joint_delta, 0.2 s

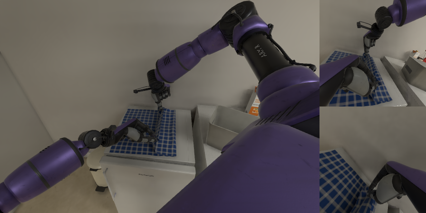R joints -59 140 27 92 68 -56 94, 838 -635 92, -12 -18 -98, 79 -61 1, 0, tips 27 68 217, 29 93 218, 11 79 110, -17 75 98, -38 73 89. L joints 63 2 -82 76 -87 29 -149, 600 -387 93, -55 -64 -54, -76 65 -1, 0, tips 27 -76 214, 28 -101 219, 12 -79 109, -18 -75 98, -39 -73 89. Torso joints 522. Head -38 34. Camera 113 -54 728, 65 -51 -57, -61 -79 1

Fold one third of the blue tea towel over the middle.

R481511505490489507517500t502528489i505476489m500500500r500501500l501500501 L483505506490508496482500t502481492i505530488m500500500r499500500l501500500 E500499
